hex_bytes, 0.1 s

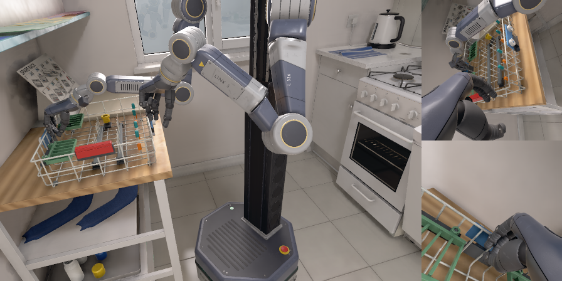R -585 409 823, -35 93 -10, -89 -36 -26, 0, tips 15 37 125, 21 56 126, 5 45 120, -12 53 121, -28 58 110. L -163 303 662, -20 96 -17, 67 0 -74, 47, tips 15 -16 125, 24 -77 125, 6 -77 125, -10 -40 66, -21 -39 60. Base. Camera 1328, -3 50 87, 100 6 0

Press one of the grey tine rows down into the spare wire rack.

7FC84C816800800800EDE8008008008008008007FF81580680080080080080080080080080080080080083F800800800800800800800800800800800800800800800800800800
